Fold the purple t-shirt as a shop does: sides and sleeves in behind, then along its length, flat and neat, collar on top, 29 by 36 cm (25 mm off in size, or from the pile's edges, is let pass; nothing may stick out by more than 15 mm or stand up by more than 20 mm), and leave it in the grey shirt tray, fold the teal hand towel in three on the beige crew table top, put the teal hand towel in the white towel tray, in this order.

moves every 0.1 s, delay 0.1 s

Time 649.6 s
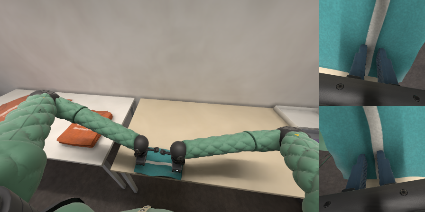C541 R525687313500600498513502599018e649610313 L477687321500600498486498401018e364583348

hold
R500501498 L500500497
R500501496 L500500494
R500501492 L499500490
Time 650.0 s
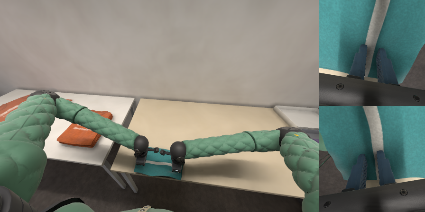C541 R525687313500600498513502599018e649610313 L477687321500600498486498401018e364583348

R499501489e499501501 L498501486
R499501487 L498501484
R499501486 L498500482
R499501487 L498500482500500500500e502504500
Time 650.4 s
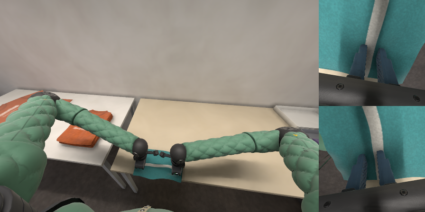C541 R525687309500600498513502599018e648610313 L476687316500600498486498401018e364585347

R499501488 L498501484e501502501
R499501490 L499500488e502503500
R500501493 L499500491e501502500
R500501496
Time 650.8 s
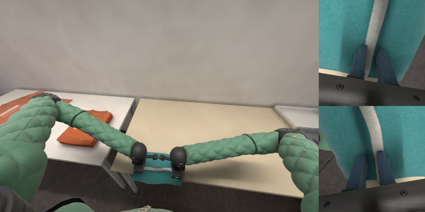C541 R524687305500600498513502599018e648612312 L475687311500600498486498401018e364586347

R500500497500500500503 L500500497500500500503
R500497498499500500500 L500497499499500500500
R501493499497500500506 L500493500497500501506
R501487501496500500500 L501486501496500501500
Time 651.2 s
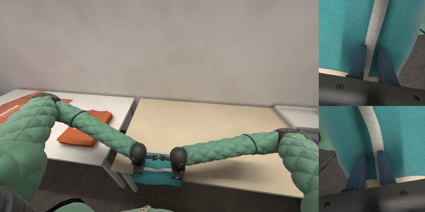C541 R524686305500600497513503599024e648612312 L475686311500600497486498401023e364586347

R501482502495500501503 L502481502495500501503
R501479502494500501500 L501479503494500501500
R501479502494500501503 L501479503494500501503
R500483501495500500500 L501483502495500501500
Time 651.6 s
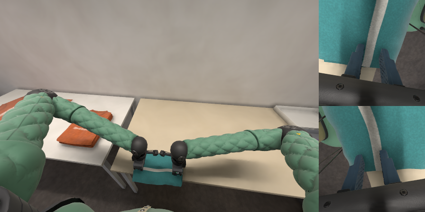C541 R525679306499599490513510599030e649608313 L475679312499599490486490401030e363581348

R500488500496500500500 L501488501496500501500
R500493500 L500493500
R501497500
hold
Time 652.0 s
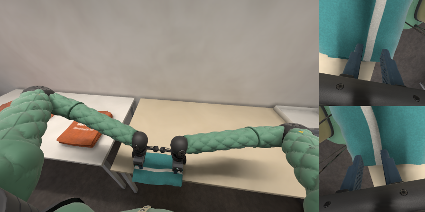C541 R525675306499599485513515598030e650605314 L475675313498599485486485402030e363577348

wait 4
R500500499 L500500499
hold
hold
R501499499
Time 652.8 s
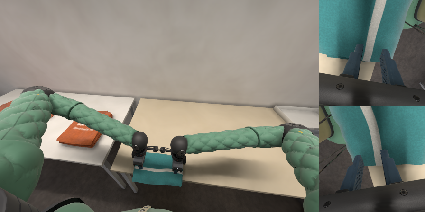C541 R525676306499599485513515598030e650606314 L475675313498599485486485402030e362577348

hold
B497500500
B489501500
B478502501
B466502501
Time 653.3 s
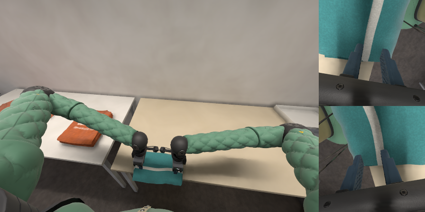C541 R524676305499599485513515598030e649605313 L475676312498599485486485402030e362577347

B456503501
B446504501
B439504501
B433504501
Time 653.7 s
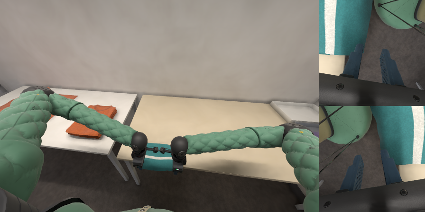C541 R525675305499599485513515598030e650605317 L475675312498599486486485402030e363577350

B431505501
B430505501
B434504501
B439504501
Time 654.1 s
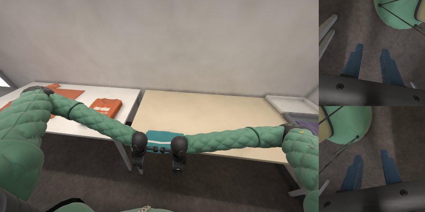C541 R525675307499599486513514598030e650606318 L475675313498599486486486402030e363577352

B444504501
B454503501
B464502501
B476502501
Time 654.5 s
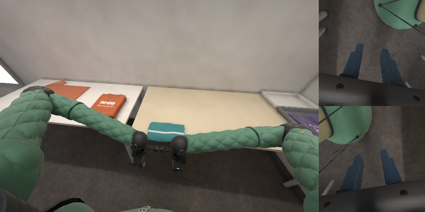C541 R525676308499599486513514598030e650606318 L475676314498599486486486402030e363577351

R501500500 B488501500
hold
hold
hold
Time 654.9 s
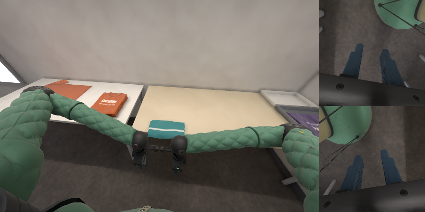C541 R525676308499599485513515598030e650606315 L475676314498599485486485402030e363577349

hold
hold
hold
hold
